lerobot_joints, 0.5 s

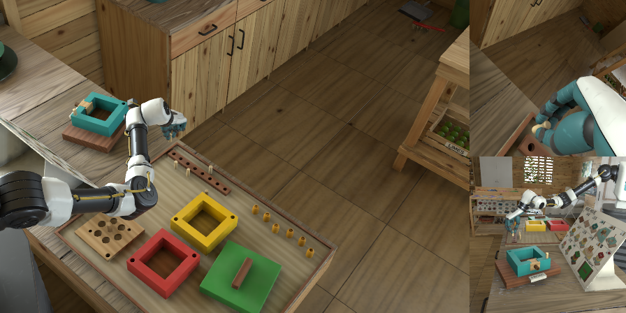R joints 17 50 75 24 -66 39, 461 -644 98, 0 0 -100, 67 -74 0, 2, tips 15 38 125, 24 55 125, 6 56 125, -10 41 58, -21 40 53. Torso joints 459. Base. Camera -712 -291 1288, 61 -32 -72, -37 -92 10
{"j1.pos": 16.5, "j2.pos": 49.6, "j3.pos": 74.7, "j4.pos": 24.4, "j5.pos": -66.4, "j6.pos": 39.4, "grip.pos": 2, "thumb_x.pos": 15.3, "thumb_y.pos": 38.2, "thumb_z.pos": 124.6, "index_x.pos": 23.7, "index_y.pos": 54.8, "index_z.pos": 125.2, "middle_x.pos": 5.6, "middle_y.pos": 56.2, "middle_z.pos": 125.4, "ring_x.pos": -9.7, "ring_y.pos": 41.0, "ring_z.pos": 57.9, "little_x.pos": -21.4, "little_y.pos": 39.9, "little_z.pos": 52.9, "t1.pos": 458.7, "forward.pos": 0.0, "left.pos": 0.0, "turn_left.pos": 0.0}

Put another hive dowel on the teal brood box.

{"j1.pos": 26.7, "j2.pos": 50.2, "j3.pos": 69.5, "j4.pos": 25.2, "j5.pos": -70.6, "j6.pos": 32.1, "grip.pos": 0, "thumb_x.pos": 16.1, "thumb_y.pos": 50.8, "thumb_z.pos": 120.3, "index_x.pos": 23.0, "index_y.pos": 49.5, "index_z.pos": 123.4, "middle_x.pos": 5.4, "middle_y.pos": 48.6, "middle_z.pos": 121.8, "ring_x.pos": -10.7, "ring_y.pos": 43.7, "ring_z.pos": 55.3, "little_x.pos": -21.7, "little_y.pos": 41.9, "little_z.pos": 50.3, "t1.pos": 458.6, "forward.pos": 0.0, "left.pos": 0.0, "turn_left.pos": 0.0}
